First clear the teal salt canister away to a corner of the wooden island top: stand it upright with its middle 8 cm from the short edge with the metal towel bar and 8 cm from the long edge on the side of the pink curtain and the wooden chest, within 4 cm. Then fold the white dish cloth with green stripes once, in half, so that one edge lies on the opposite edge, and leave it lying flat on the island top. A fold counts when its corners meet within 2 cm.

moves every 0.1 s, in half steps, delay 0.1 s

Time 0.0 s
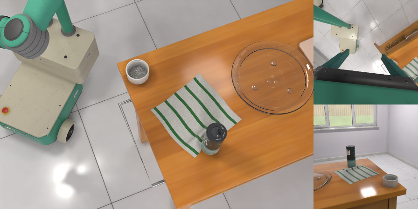C568 R437810499500600498592499461128e411758407

hold
R502500492501502497500
R509498479502506496500
R515498462503512494500
R522500449505518488500
R531500432507522484500
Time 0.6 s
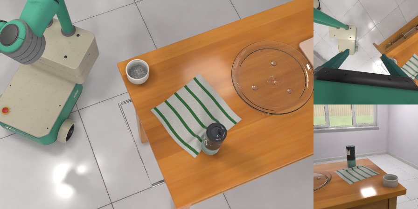C568 R440810492506600500588495453128e407758399

R540500420509524483500
R543502414508528482500
R543502414507528480500e446520429
R543504414507528480500
R546506414510528481500
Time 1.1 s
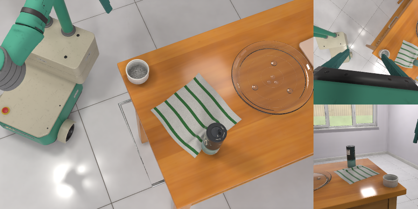C568 R452810470523597505573486433128e393762379

R547508416510528481500
R548510418508530482500
R550508419507530480500
R552508418507528480500e457532460
R554512417507528480500e460538463
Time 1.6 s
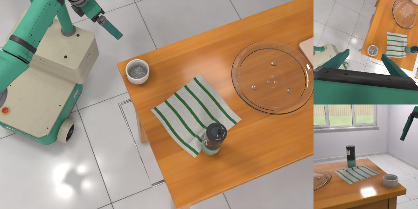C568 R466812448540591504549482415128e381769366

R554514417507528480500e463538468
R555514418509528479500
R555514423509528479500
R555516423507530480500
R553516424507530480500
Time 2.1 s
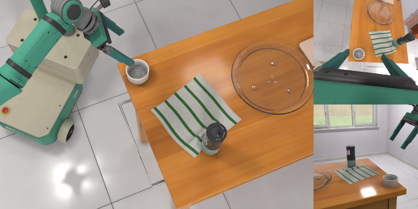C568 R482816426556583499522483404128e373779359

R556514425509528479500
R560514427509528479500
R562516426507528480500
R562514426507528480500
R562514426507530480500
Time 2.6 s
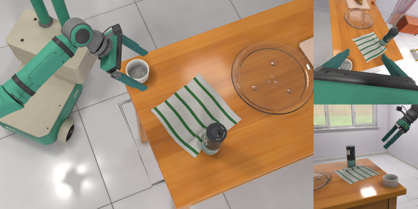C568 R498820407568572489494490401128e371789357

R560516427509530479500
R561518429507526480500
R563522428504524479500
R566526430501518481500
R568530434497514483500
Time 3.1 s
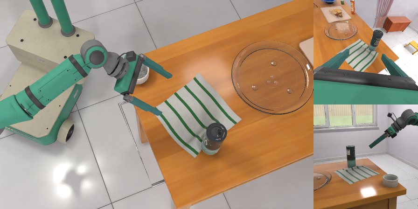C568 R515825386576561477471500404128e374800360

R563532441494510485500
R556530457495506487500
R546522467494504490500
R536518478496502493500
R523510487497502495500
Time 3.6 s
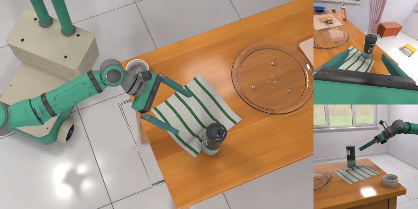C568 R529832376580553470466499406128e380808365

R506504487
hold
R497500495
R499500498
R502502495
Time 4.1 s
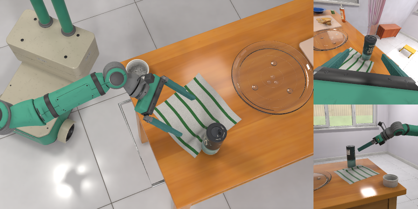C568 R530833374580552469465499406128e379809365

R509506492
R518512487500502500500
R525518483
R534522479500504500500
R539526471
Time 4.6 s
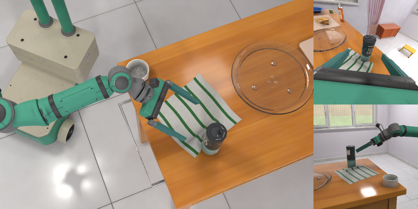C568 R535837370579552468463499407128e383810368

R544526473499504498500
R543528471
R544530477500504500500
R546532476
R548530480
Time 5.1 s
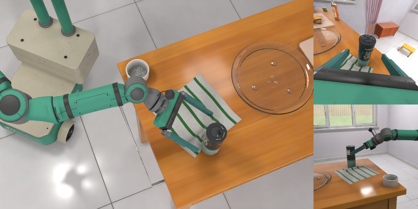C568 R547845363578552466460499408128e393811377

R548528480
R545524482
R540522482
R530516483
R521512488
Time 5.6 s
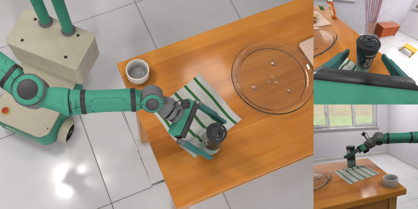C568 R559852359578552466460499408128e404811390

R514506492
hold
hold
hold
R500500500500500500460
R500500500500500500460
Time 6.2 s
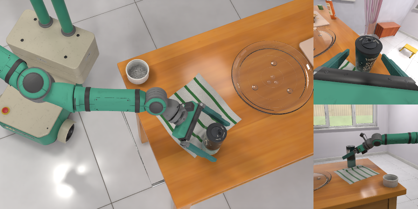C568 R560853358578552466460499408128e406810393

R500498500500500500460
R497498499500500500460
R499498498500500500460
R499500498500500500490
R500500500500500500490
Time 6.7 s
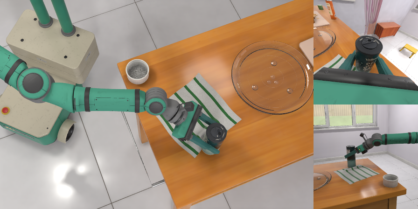C568 R560853358578552466460499408067e406810393

R500500500499500498490
hold
R500500500500500500500
hold
hold
hold
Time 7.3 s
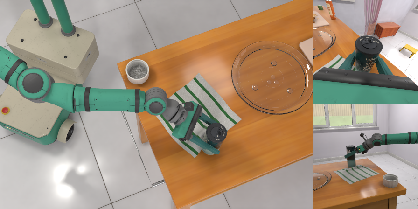C568 R560852358579551465460499408068e406810393

R500494500
R500486500
R500472500
R497462499
R492458491500502500500
R486462480
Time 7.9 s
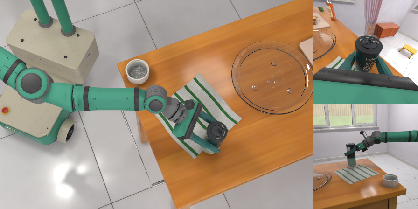C568 R560846357578552465460499409068e406807391

R481468470500504500500
R475478464
R475486464500504500500
R472490458500504500500
R472492463500504500500
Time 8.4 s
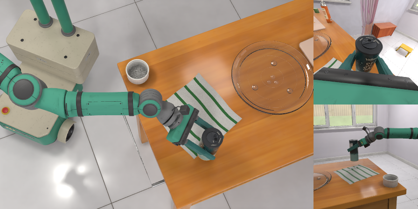C568 R554842348577552462457499410068e401806384

R470494459500504500500e474496471
R471498461502504499500e475498473
R470498459502504499500e476500474
R469502462500504500500e476504477
R470504464e476504477
